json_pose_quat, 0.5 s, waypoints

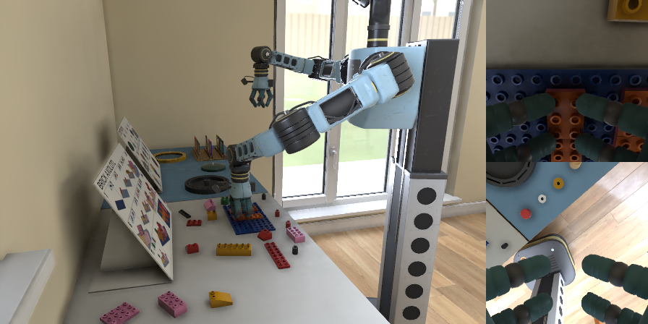R 418 -341 318, 0 0 -100, -34 -94 0, 22, tips 19 -19 109, 19 19 109, -19 20 109, -19 -20 109. L 463 92 9, -1 1 -100, 33 -95 -1, 14, tips 19 14 107, 19 -17 107, -19 -16 107, -19 14 107. Base. Camera 336 1191 511, 10 -96 -27, -99 -10 -1
{"right": {"position": [0.418, -0.341, 0.318], "rotation": [0.001, 0.985, -0.172, 0.000], "gripper": 0.022, "thumb": [0.019, -0.019, 0.109], "index": [0.019, 0.019, 0.109], "middle": [-0.019, 0.020, 0.109], "ring": [-0.019, -0.020, 0.109]}, "left": {"position": [0.463, 0.092, 0.009], "rotation": [0.004, -0.986, -0.165, 0.003], "gripper": 0.014, "thumb": [0.019, 0.014, 0.107], "index": [0.019, -0.017, 0.107], "middle": [-0.019, -0.016, 0.107], "ring": [-0.019, 0.014, 0.107]}, "base": [0.000, 0.000, 0.000]}

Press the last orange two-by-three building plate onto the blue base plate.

{"right": {"position": [0.421, -0.340, 0.317], "rotation": [0.002, 0.985, -0.172, -0.002], "gripper": 0.021, "thumb": [0.019, -0.019, 0.108], "middle": [-0.019, 0.019, 0.109]}, "left": {"position": [0.462, 0.094, 0.007], "rotation": [0.000, -0.986, -0.165, 0.001], "gripper": 0.000, "thumb": [0.019, 0.007, 0.103], "index": [0.019, -0.005, 0.101], "middle": [-0.019, -0.004, 0.102], "ring": [-0.019, 0.005, 0.102]}}
